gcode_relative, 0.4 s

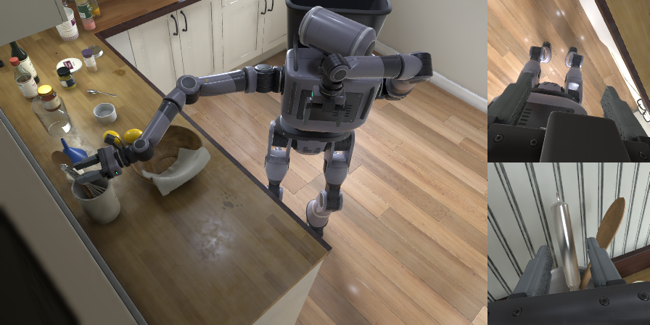R 529 -817 221, 44 -89 -12, -89 -45 5, 47. L 337 -58 332, 0 0 -100, 0 -100 0, 94. Camera 1218 -272 1193, -62 -2 -78, -7 100 2

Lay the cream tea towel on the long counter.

T1 G91 G1 X-12.5 Y25.7 Z16.7 A4.9 B2.8 C0.2 S47.4
